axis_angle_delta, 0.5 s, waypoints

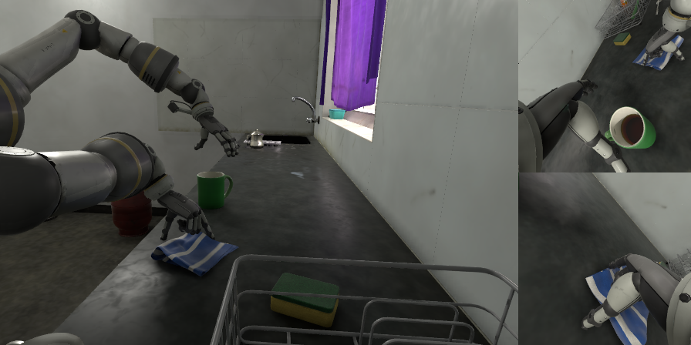R 602 250 830, -2 -1 -100, 100 8 -2, 65, tips 13 -11 103, 14 97 100, 6 36 62, -8 33 55, -18 32 50. L 611 487 974, -1 -1 -100, -82 57 0, 81, tips 12 31 89, 18 -110 90, 3 -111 91, -11 -111 88, -26 -104 71. Camera 799 -380 1141, -6 97 -24, 100 7 2

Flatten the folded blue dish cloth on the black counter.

right position: -0.5 0.1 1.4; rotation: 0.58 -0.81 0.00 0.5; gripper: 6.1; thumb: 0.0 0.1 0.1; index: -0.1 -0.8 0.3; middle: 0.0 0.0 -0.1; ring: 0.0 0.0 0.0; little: 0.0 0.0 0.0
left position: 0.0 0.0 0.0; thumb: 0.0 0.0 0.0; index: 0.0 0.0 0.0; middle: 0.0 0.0 0.0; ring: 0.1 0.0 0.0; little: 0.0 -0.2 -0.1
